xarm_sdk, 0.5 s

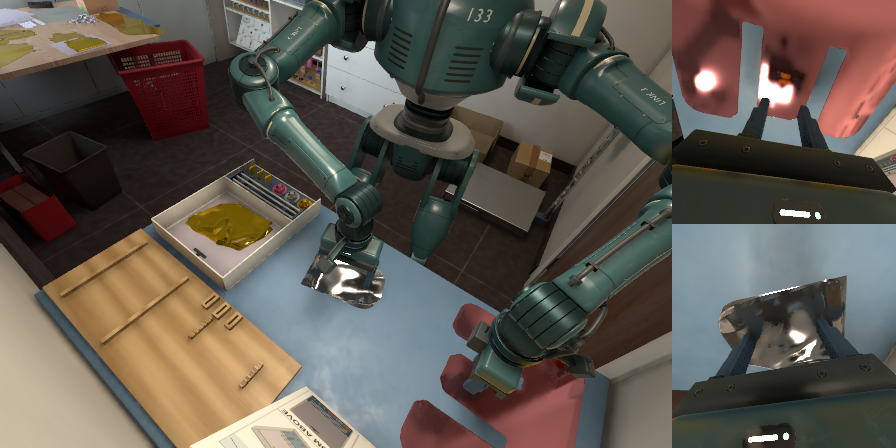R 449 9 793, 0 0 -100, 9 -100 0, 85. L 534 289 828, 0 1 -100, 99 -15 0, 40. Base. Camera 820 120 1371, -63 -25 -74, -45 89 8
right.set_servo_cartesian([449.2, 8.7, 793.5, 180.0, 0.1, 5.4])
right.set_gripper_position(656)
left.set_servo_cartesian([533.8, 288.9, 827.5, -179.7, -0.5, 81.2])
left.set_gripper_position(312)
base.move(0.0, 0.0, 0.0)

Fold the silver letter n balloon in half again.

right.set_servo_cartesian([425.5, 13.7, 790.5, 180.4, 0.2, 46.7])
left.set_servo_cartesian([534.4, 289.2, 827.4, -179.7, -0.5, 81.3])
